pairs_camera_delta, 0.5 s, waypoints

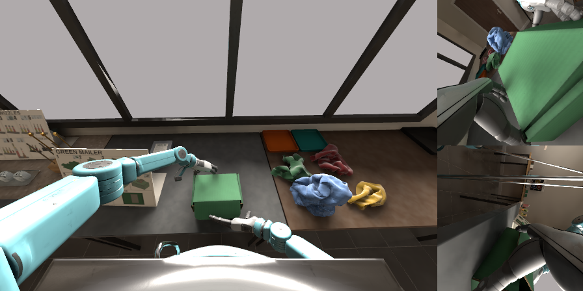R 64 299 666, -25 -22 94, -97 12 -22, 96, tips 40 -31 112, 26 134 107, 4 153 102. L -72 150 774, -1 52 85, -100 6 -5, 83, tips 15 2 125, 20 -96 126, 4 -95 125. Base. Head 0 49. Camera 1599, 0 -66 -75

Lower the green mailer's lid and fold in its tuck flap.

R: position x=+0 y=-12 z=+3 rotation rx=+0.5 ry=+0.4 rz=+0.4 thumb thumb_x=-1 thumb_y=-1 thumb_z=+0 index index_x=-1 index_y=+0 index_z=+0 middle middle_x=+1 middle_y=-2 middle_z=+3 | L: position x=+0 y=+1 z=+0 rotation rx=+0.0 ry=+0.2 rz=+0.2 grip=-1 thumb thumb_x=+0 thumb_y=+0 thumb_z=+0 index index_x=+2 index_y=+1 index_z=+0 middle middle_x=+0 middle_y=+0 middle_z=+0 | base forward=+0 left=+0 turn_left=+0.0
